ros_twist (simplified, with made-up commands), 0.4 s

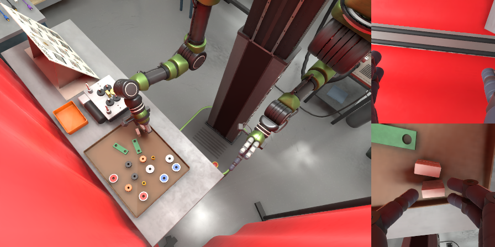R 451 -199 892, 0 -3 -100, -12 -99 3, 37, tips 0 -28 145, 12 26 146, -12 26 147. L 359 215 1071, 100 0 7, 7 0 -100, 126, tips 0 75 145, 12 -74 147, -12 -74 147. Base. Camera 694 193 1857, -36 -24 -90, -67 74 7

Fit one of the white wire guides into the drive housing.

right_twist: {linear: {x: -0.001, y: 0.001, z: -0.008}, angular: {x: 0.00, y: 0.00, z: 0.00}}
right_gripper: {position: 0.036}
right_thumb: {thumb_x: 0.000, thumb_y: 0.004, thumb_z: 0.000}
right_index: {index_x: 0.000, index_y: -0.006, index_z: 0.001}
right_middle: {middle_x: 0.000, middle_y: -0.005, middle_z: 0.001}
left_twist: {linear: {x: 0.000, y: 0.000, z: 0.000}, angular: {x: 0.00, y: 0.00, z: 0.00}}
left_gripper: {position: 0.126}
left_thumb: {thumb_x: 0.000, thumb_y: 0.000, thumb_z: 0.000}
left_index: {index_x: 0.000, index_y: 0.000, index_z: 0.000}
left_middle: {middle_x: 0.000, middle_y: 0.000, middle_z: 0.000}
cmd_vel: {linear: {x: 0.000, y: 0.000}, angular: {z: 0.000}}
